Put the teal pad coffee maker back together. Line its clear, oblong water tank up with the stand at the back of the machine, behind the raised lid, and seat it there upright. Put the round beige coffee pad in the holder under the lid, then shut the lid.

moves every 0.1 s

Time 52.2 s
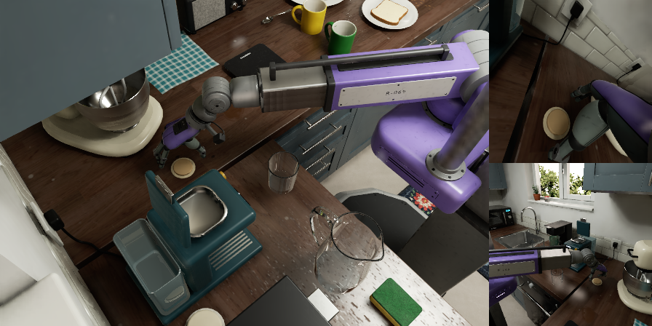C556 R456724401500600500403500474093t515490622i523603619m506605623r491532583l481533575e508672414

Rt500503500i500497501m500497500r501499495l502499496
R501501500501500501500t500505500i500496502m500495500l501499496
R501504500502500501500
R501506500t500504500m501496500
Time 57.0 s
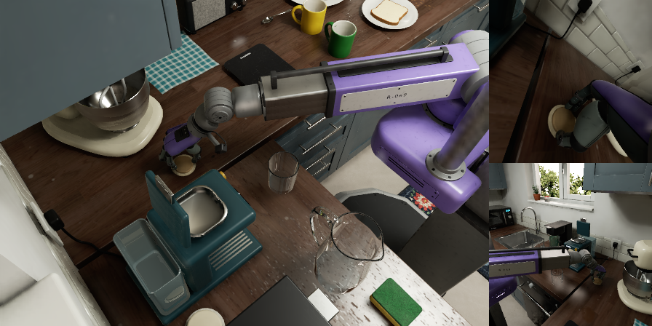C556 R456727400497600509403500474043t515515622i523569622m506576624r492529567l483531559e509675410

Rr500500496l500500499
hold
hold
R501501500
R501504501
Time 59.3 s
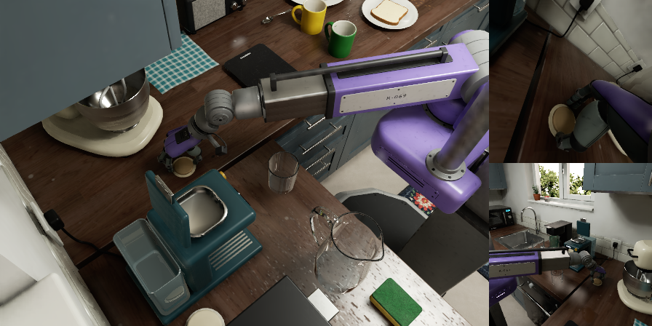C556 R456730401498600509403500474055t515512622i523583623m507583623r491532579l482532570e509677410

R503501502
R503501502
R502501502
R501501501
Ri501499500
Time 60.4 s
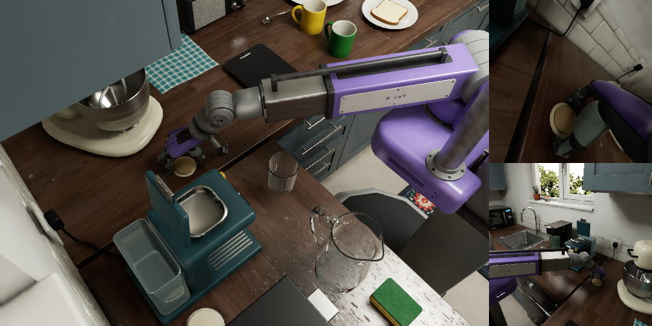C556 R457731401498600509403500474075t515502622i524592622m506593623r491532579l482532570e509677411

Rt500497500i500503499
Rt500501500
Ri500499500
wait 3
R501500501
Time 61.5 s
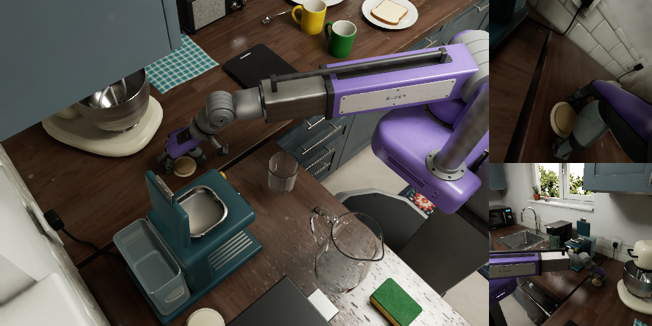C556 R457731401498600509403500474077t516501622i524593622m506594623r491532579l482532570e509678411

Rt499501500
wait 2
Rt499504500i500490501m500496500
Rt499507500i500489501m500493500
Rt499510500i500490501m500490500
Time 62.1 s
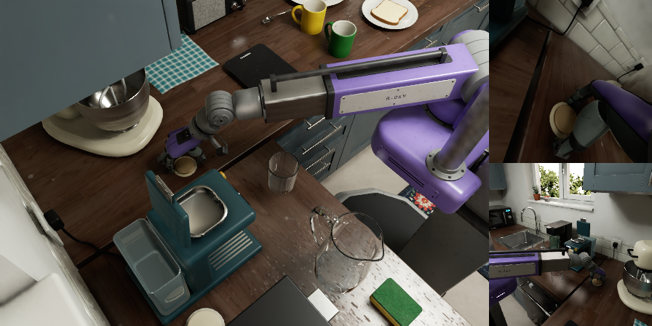C556 R457731402498600509403500474067t515504622i524584623m506589623r491532579l482532570e509678411

Rt500507500i500498500m500499500
Ri500497500m500499500r500499497l500500499
Rt501507500i500495500m500498500r500499496l501499496
Ri500494500l502499496
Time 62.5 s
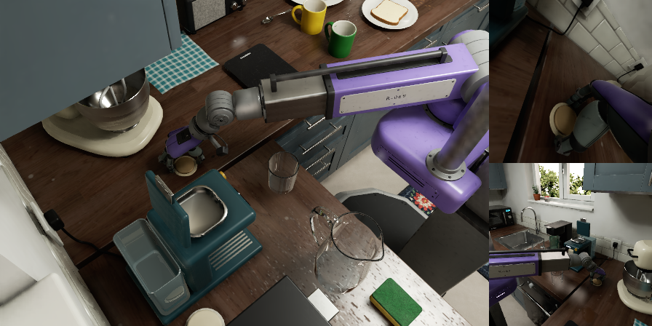C556 R457731402498600509403500474061t515508622i524583623m506585623r491531576l482532568e509678411

Rt501509500i499492500m500495500r500499496l502499496
Rt501509500i499491500m500496500r500499496l502500496
Rt501510499m500496499r500499496l501499496
Ri499491500r500499496l501499496
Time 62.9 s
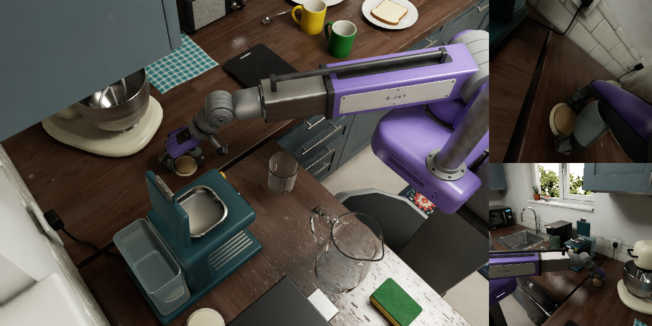C556 R457731402498600509403500474059t515508622i524582623m506583623r492530573l484531563e509678411

Rt501511499r500499496l500499496
R501498501t501510499r500499496
R501496501r500499496
R501493501r500499496l500501498
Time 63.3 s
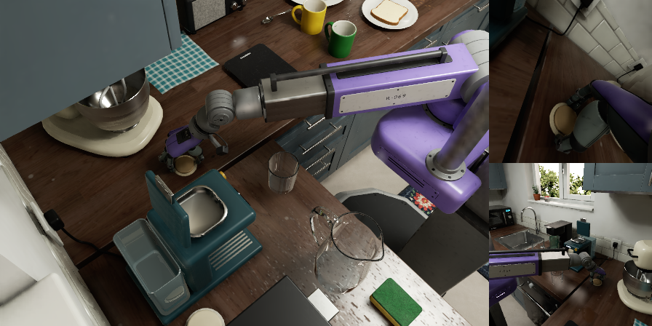C556 R457731402498600509403500474059t515509622i524582623m506583622r492529568l483530559e509678411

R501491501
R500490501r500500496
R500490500
R501492500
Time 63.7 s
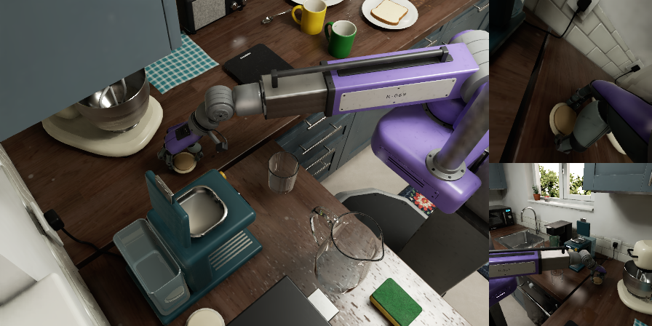C556 R457727402497600509403500474059t515509622i524582623m506583622r492528566l483531557e509675411

R501494500
R501496501r500500497
hold
hold
hold
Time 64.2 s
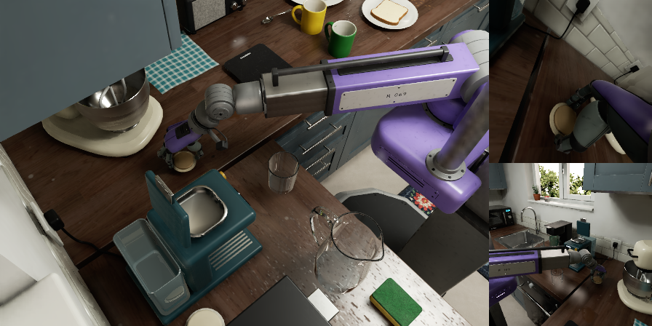C556 R457726402497600509403500474059t515509622i524582623m506583622r492528564l483531557e509674411

R501494500500501500500
R501489500
R501482499500501500500
R502478499500501500500
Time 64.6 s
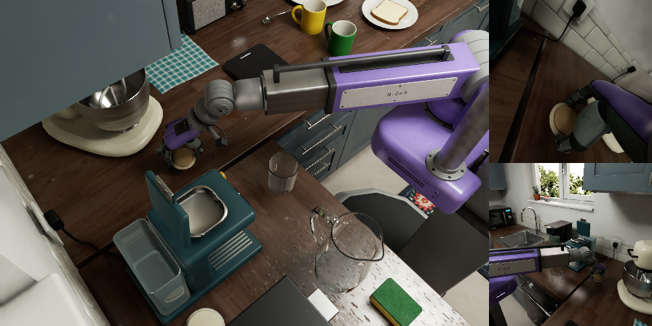C556 R457721401498600509403500475059t515509622i524582623m506583622r492528564l483531557e509671411

R502471498499502499500
R502467497499503499500
R502465497499503500500
R502466496500503500500
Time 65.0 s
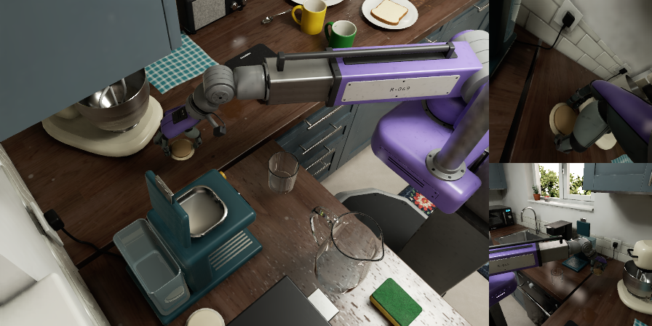C556 R457708400498600508402500479059t515509622i524582623m506583622r492528564l483531557e510660410

R502467496499503500500
R503468495499503500500
R504469494499503500500
R504468493499504500500
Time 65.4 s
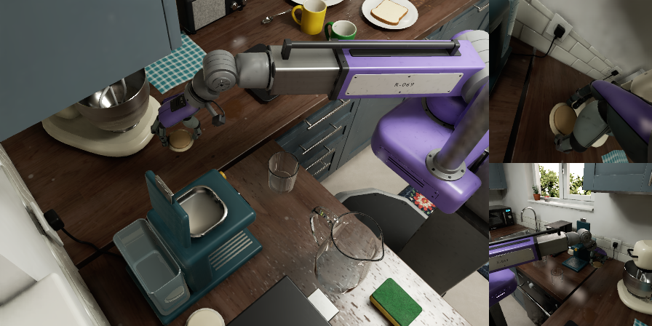C556 R458695398499600507401500484059t515509622i524582623m506583622r492528564l483531557e511649407

R504467490499504500500
R506466486499504500500
R507466483499505500500
R508466481498505500500
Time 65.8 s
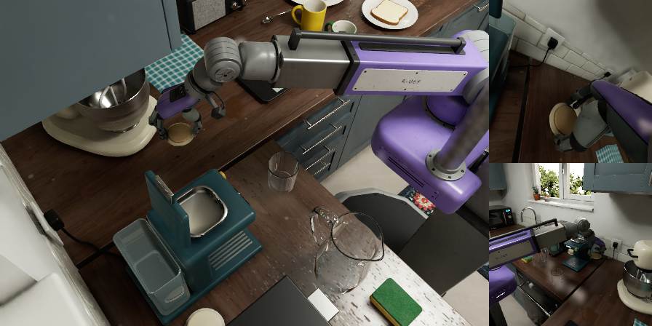C556 R461682392499600505400500490059t515509622i524582623m506583622r492528564l483531557e513638402

R510468478498505500500
R511472478498505500500
R511477477498505501500
R510482476498505501500
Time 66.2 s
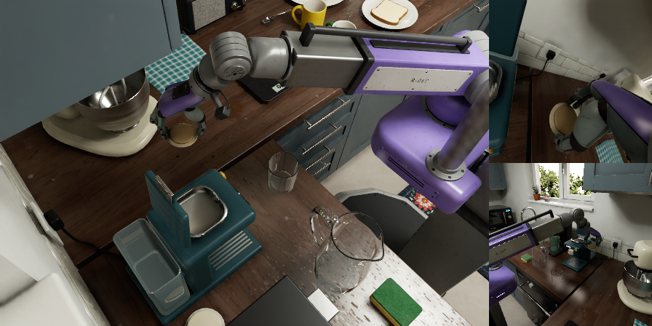C556 R465671382499600502400499498059t515509622i524582623m506583622r492528564l483531557e516629393

R510489475499504500500
R509495474499504500500
R508498472499505501500
R507500470498505501500
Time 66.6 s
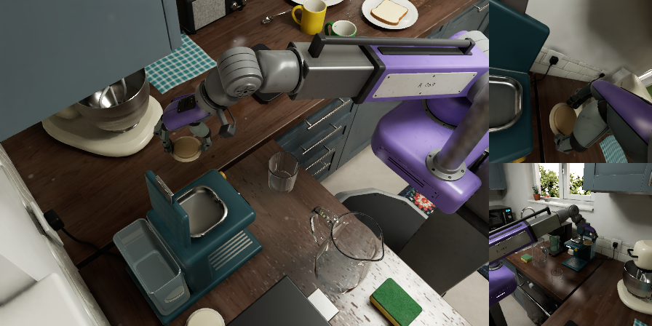C556 R468669371498600501400498504059t515509622i524582623m506583622r492528564l483531557e520627383

R507500468498504501500
R508499467498504501500
R509498466498504501500
R509499467499504500500
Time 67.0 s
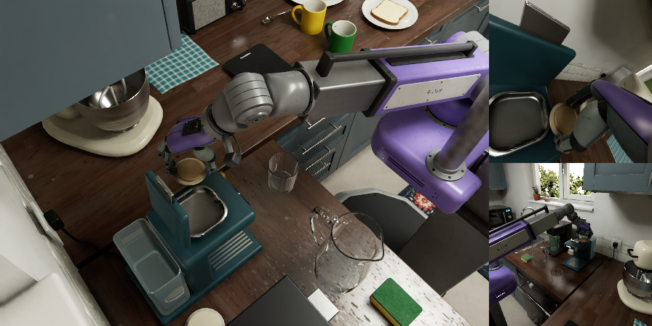C556 R471669357497600499401497510059t515509622i524582623m506583622r492528564l483531557e522627371

R509500468499503500500
R510502469499502500500
R510505474
R509508479500501500500
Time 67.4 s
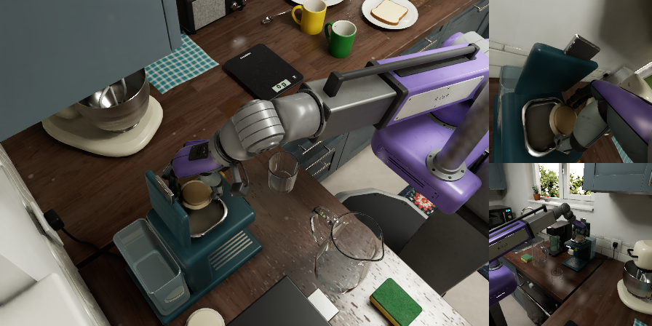C556 R475671345497600498401497513059t515509622i524582623m506583622r492528564l483531557e525628360

R506507485500501500500
R504505490
R502502495
hold
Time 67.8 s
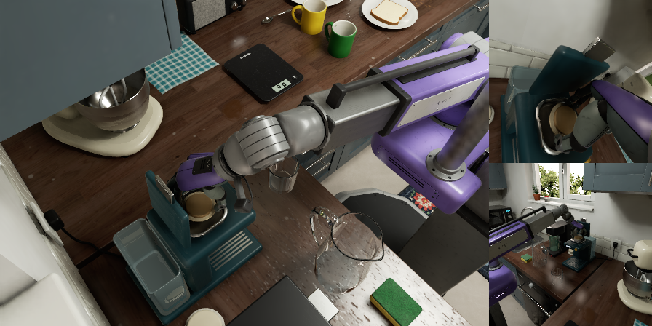C556 R476673341497600499401497514059t515509622i524582623m506583622r492528564l483531557e527630355

R501499501
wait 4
R500499502
hold
hold
hold
R500500501
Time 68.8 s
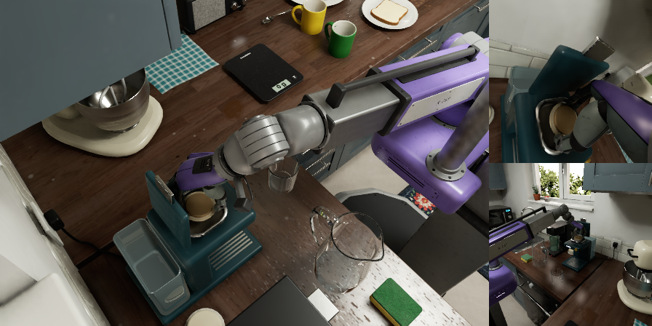C556 R476673341497600499401497514059t515509622i524582623m506583622r492528564l483531557e527630355

R499502501
R498503501
R498504500
R499505500
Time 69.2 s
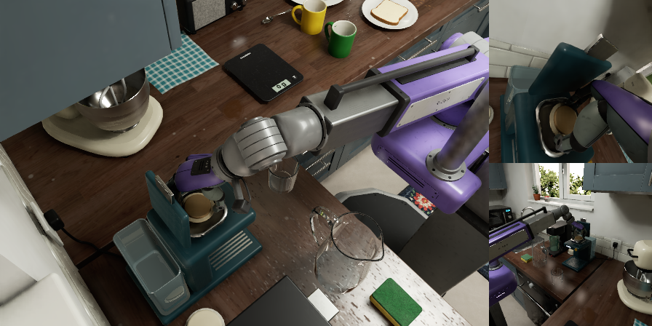C556 R475675341497600499401497514059t515509622i524582623m506583622r492528564l483531557e526631355

R500506500
R501506501
R500505501
R500503501
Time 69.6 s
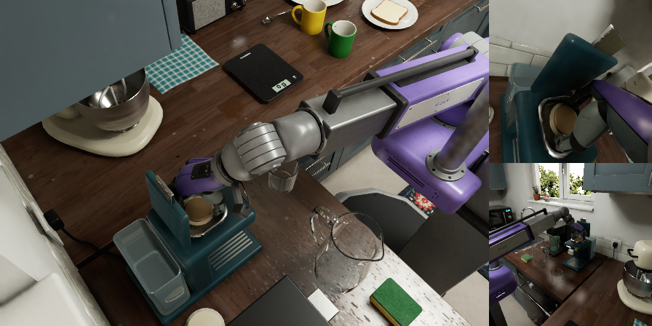C556 R475677340497600499401497514059t515509622i524582623m506583622r492528564l483531557e526634355

R501502501
hold
hold
hold
R500500501t500505499i499495500m500499500r500500499l501500500
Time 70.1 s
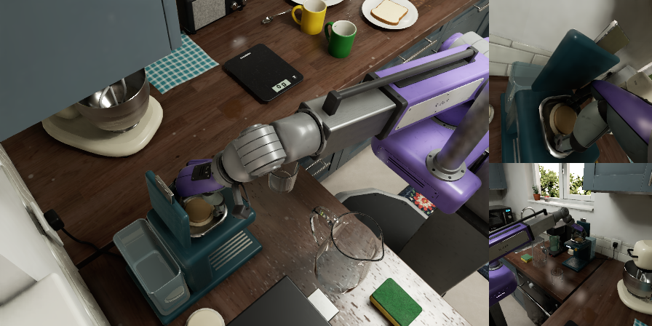C556 R475678340497600499401497514059t515509622i524582623m506583622r492528564l483531557e526634355

Rt500499500i500499500m500499500r500499500l500499500
Ri500501500m500501500r499500500l500500501
Rt500499500r500501500l500500501
Rt500499500i500501500m500502500r500501500l500501500
Rt500499500i500501500
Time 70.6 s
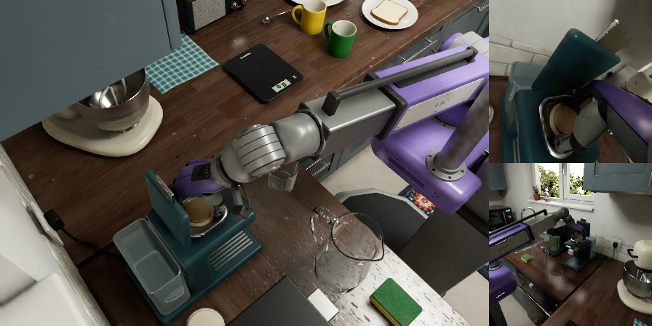C556 R475678340497600499401497514063t515507623i524584623m506585622r492529565l483531557e526634355

Rt500496500i500505500m500504500
Ri500504500
R501496502i500502500
R501493502m500504500
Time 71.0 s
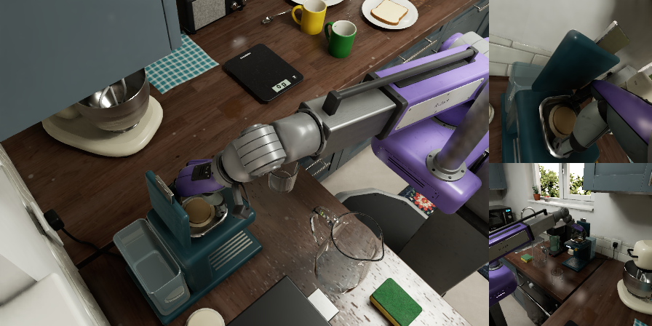C556 R475678340497600499401497514069t515503623i524588623m506587622r492529565l483531556e526634355

R501488502
R501485502m500503500
R502481501t500501500i500501500m500501500r500500503l500499504
R502479501l501499507
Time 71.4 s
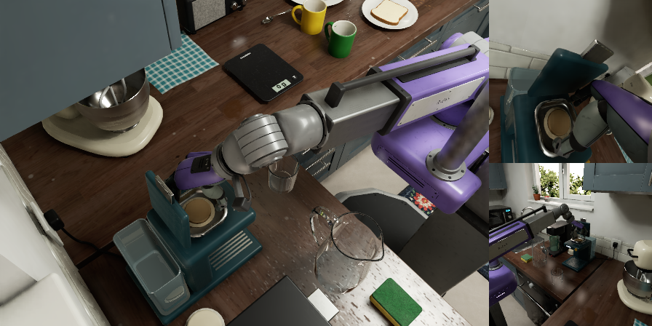C556 R476671341497600499401497514070t515503623i524588623m506590622r492529566l482531558e526629355

R503478500t500502500r499502509l500500506
R504477500i500501500l500501509
R506478500r499501506
R507478500r500501503l500501505
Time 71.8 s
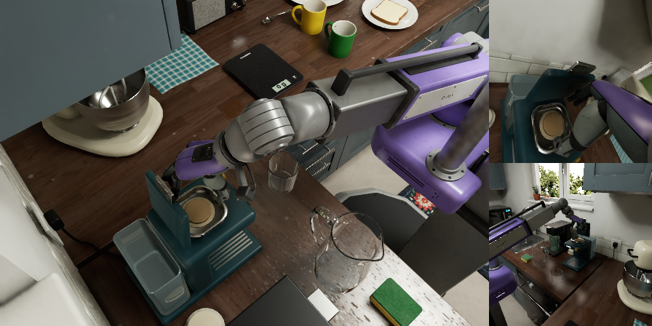C556 R477663340497600499401497514070t515505623i524589623m506590622r491531576l482531567e527622355

R507479500r500501503l500502504
R508478499l500501502
R507481499l500501502
R507484499
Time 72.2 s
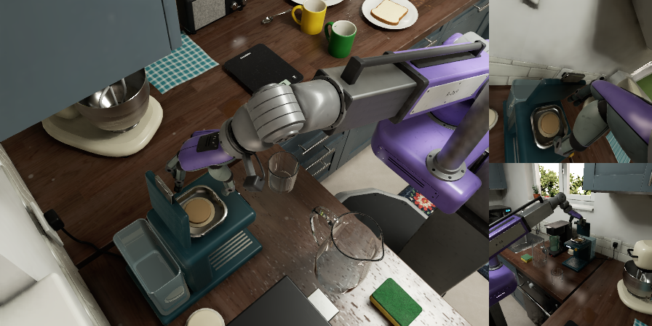C556 R480655340497600499401497514070t515505623i524589623m506590622r491532578l482532569e529615354

R506489499
R505492499l500500501
R502495500
R501497501
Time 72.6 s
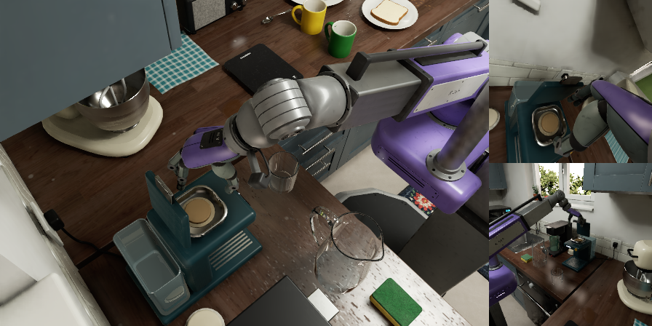C556 R482652339497600499401497514070t515505623i524589623m506590622r491532578l482532570e531612353

hold
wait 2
R501496501
R502491502
R502487502500499500500
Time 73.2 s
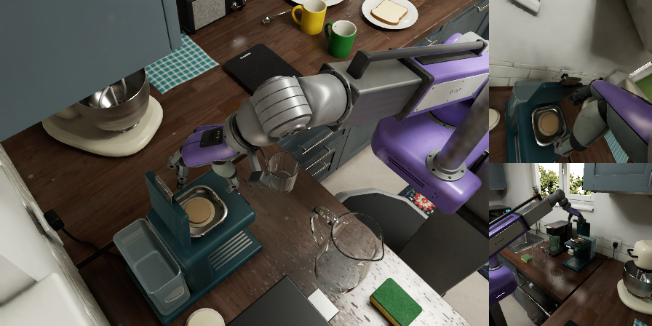C556 R482650339497600499401497514070t515505623i524589623m506590622r491532578l482532570e531611353

R502485502501498500500
R502482501501497500500
R502480500501497499500
R502480500501497499500
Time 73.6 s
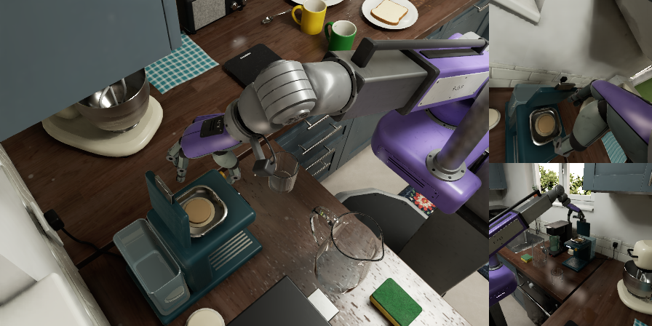C556 R483644339497600500401497510070t515505623i524589623m506590622r491532578l482532570e531605354

R500482499501496499500
R497483496501495499500
R492485492502495498500
R488489488502495499500
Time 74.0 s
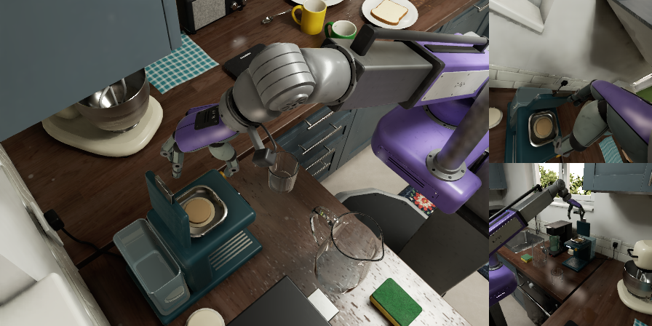C556 R481637337499600502400499504070t515505623i524589623m506590622r491532578l482532570e528598352

R485492485502496499500
R484497484
R483501484
R487506489
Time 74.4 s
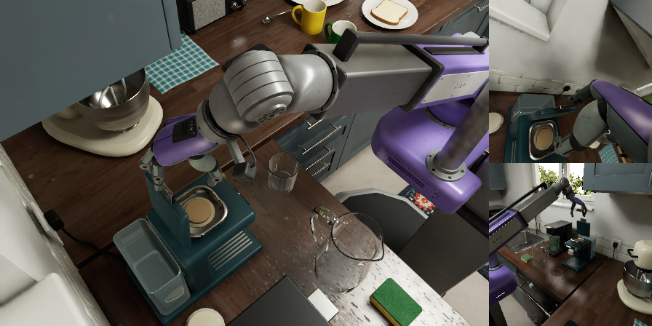C556 R475636330500600504400500501070t515505623i524589623m506590622r491532578l482532570e521596345

R492508494
R497510499
R500512501
R501512502
